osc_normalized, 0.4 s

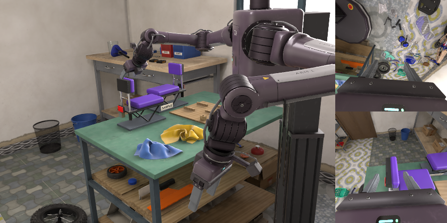R 618 -471 301, 53 -55 -64, -72 -69 0, 68. L 274 464 181, 26 -14 -95, 56 83 3, 74. Base. Camera 296 1130 630, 8 -95 -32, -100 -6 -5

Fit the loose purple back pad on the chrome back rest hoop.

[-0.088, 0.030, 0.154, -0.047, -0.088, 0.067, -0.23, 0.000, 0.000, 0.000, 0.000, 0.000, 0.000, -0.34, 0.000, 0.000, 0.000]
